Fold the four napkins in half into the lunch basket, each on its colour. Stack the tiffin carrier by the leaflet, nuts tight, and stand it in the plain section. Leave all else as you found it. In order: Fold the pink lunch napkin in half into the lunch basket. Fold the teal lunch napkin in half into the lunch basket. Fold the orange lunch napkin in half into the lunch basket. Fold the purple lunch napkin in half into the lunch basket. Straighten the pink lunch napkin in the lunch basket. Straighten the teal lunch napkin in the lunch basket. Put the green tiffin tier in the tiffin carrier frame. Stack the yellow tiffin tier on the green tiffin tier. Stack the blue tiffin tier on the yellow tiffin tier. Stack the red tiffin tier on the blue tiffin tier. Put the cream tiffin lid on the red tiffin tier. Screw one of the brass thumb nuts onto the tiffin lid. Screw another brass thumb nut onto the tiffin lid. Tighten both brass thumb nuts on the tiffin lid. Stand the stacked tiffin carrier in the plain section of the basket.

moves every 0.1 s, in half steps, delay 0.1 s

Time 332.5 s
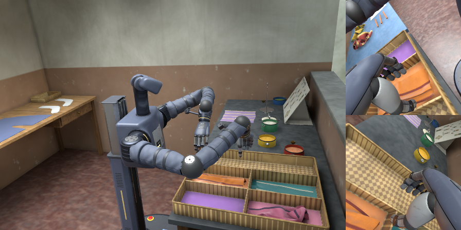C520 R571669560500600501534499594056t515511625i521582625m504582625r487583621l472584609e505645491 L520669578499600498534502594056t515489624i521418625m504418625r487417622l472416609e543625678

hold
R498500499 B500500499
B500500495
B500500488
B500500480
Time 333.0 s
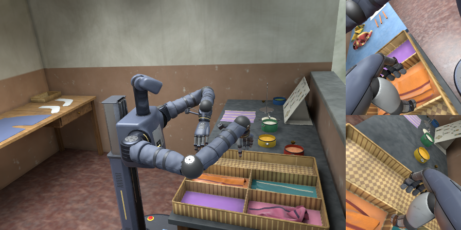C520 R570669560500600501534499594056t515511625i521582625m504582625r487583621l472584609e505645491 L520669577499600498535502594056t515489624i521418625m504418625r487417622l472416609e543625678

B500500474
R500500497 B500500468
L498500499 B500500462
B500500456
B500500450
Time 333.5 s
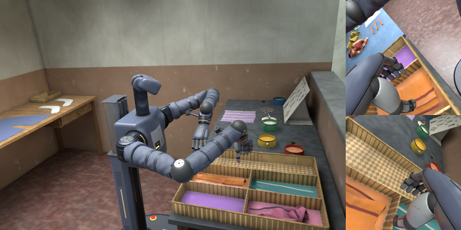C520 R566669546500600501544499590056t515511625i521582625m504582625r487583621l472584609e493645484 L517669569499600498544502590056t515489624i521418625m504418625r487417622l472416609e551625666

B500500445
R498498499 L498498499 B500500440
B500500436
B500500432
R498500499 B500500428
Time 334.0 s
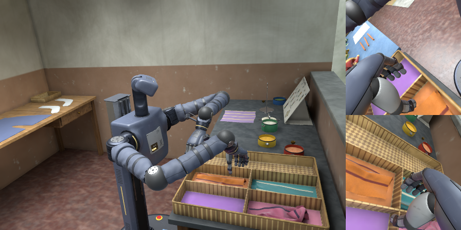C520 R552669520500600501562499579056t515511625i521582625m504582625r487583621l472584609e468645475 L509668552499600499562502578056t515489624i521418625m504418625r487417622l472416609e562625641

B500500424
L498500499 B500500421
B500500419
B500500417
L500500500 B500500415
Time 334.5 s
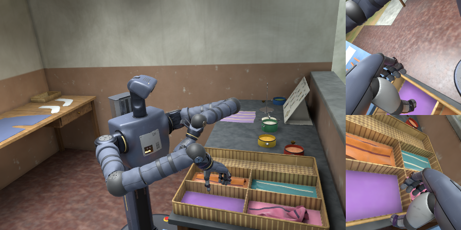C520 R524669490501600501581499558056t515511625i521582625m504582625r487583621l472584609e431645471 L493668533498600499582502558056t515489624i521418625m504418625r487417622l472416609e569625603

B500500414
B500500414
B500500414
B500500415
B500500416
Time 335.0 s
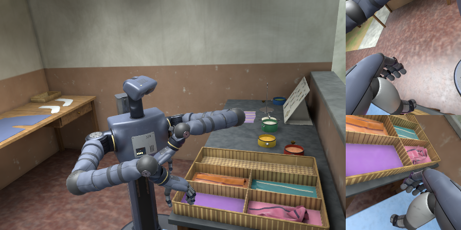C520 R486669468501600501596499529056t515511625i521582625m504582625r487583621l472584609e391645479 L469669519498600500596502529056t515489624i521418625m504418625r487417622l472416609e564625561

B500500418
B500500419
B500500422
B500500425
B500500429
